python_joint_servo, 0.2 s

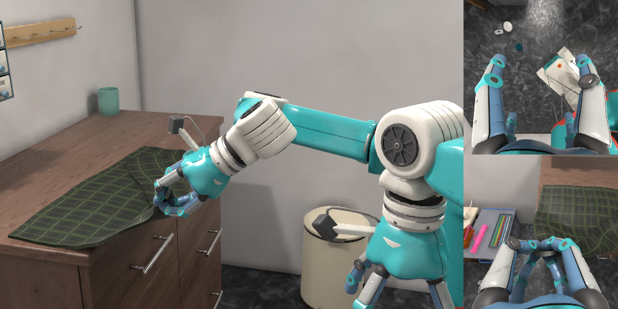R joints 80 79 -48 121 51 -108 -135, 537 -408 903, 58 -52 -63, -80 -23 -55, 4, tips 0 -9 119, 9 0 119, 0 8 119, -6 0 117. L joints 114 26 -64 87 -75 101 -2, 418 -27 887, 0 0 -100, 0 -100 0, 126, tips 0 73 123, 73 0 123, 0 -73 123, -73 0 123. Torso joints 212. Camera 807 260 1249, -48 -80 -35, -86 51 0
right.servo_j([1.396, 1.381, -0.832, 2.108, 0.890, -1.878, -2.352])
right.gripper.move(0.004)
right.move_thumb(0.000, -0.009, 0.119)
right.move_index(0.009, 0.000, 0.119)
right.move_middle(0.000, 0.008, 0.119)
right.move_ring(-0.006, 0.000, 0.117)
left.servo_j([1.992, 0.450, -1.113, 1.512, -1.311, 1.771, -0.032])
left.gripper.move(0.126)
left.move_thumb(0.000, 0.073, 0.123)
left.move_index(0.073, 0.000, 0.123)
left.move_middle(0.000, -0.073, 0.123)
left.move_ring(-0.073, 0.000, 0.123)
torso.move(0.212)

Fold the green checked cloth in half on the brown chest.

right.servo_j([1.427, 1.387, -0.821, 1.998, 0.907, -1.834, -2.450])
right.gripper.move(0.000)
right.move_thumb(0.000, 0.010, 0.105)
right.move_index(-0.021, 0.000, 0.093)
right.move_middle(0.000, -0.020, 0.094)
right.move_ring(0.020, 0.000, 0.095)
